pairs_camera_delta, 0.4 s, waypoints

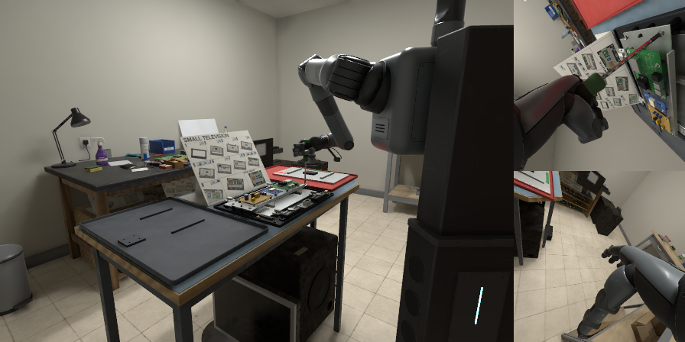R 985 -79 1150, 1 98 22, -20 -21 96, 96, tips 17 -26 116, 31 121 114, 6 122 115, -20 122 111. L 162 -73 1192, -73 30 -62, 65 0 -76, 0, tips 23 -35 94, 25 -43 67, 6 -39 65, -13 -36 59. Base. Camera 370, -1 -98 -22

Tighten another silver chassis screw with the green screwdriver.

R: position x=+0 y=+0 z=-1 rotation rx=-0.1 ry=+0.3 rz=-0.1 thumb thumb_x=+0 thumb_y=-3 thumb_z=-2 index index_x=+0 index_y=+0 index_z=+1 middle middle_x=+0 middle_y=+0 middle_z=+0 ring ring_x=+0 ring_y=+0 ring_z=+0 | L: position x=+0 y=+2 z=+0 rotation rx=-0.3 ry=+0.1 rz=-0.3 thumb thumb_x=+0 thumb_y=-1 thumb_z=+0 index index_x=+0 index_y=-2 index_z=-3 middle middle_x=+0 middle_y=-1 middle_z=-7 ring ring_x=+0 ring_y=-2 ring_z=-4 | base forward=+0 left=+0 turn_left=+0.0
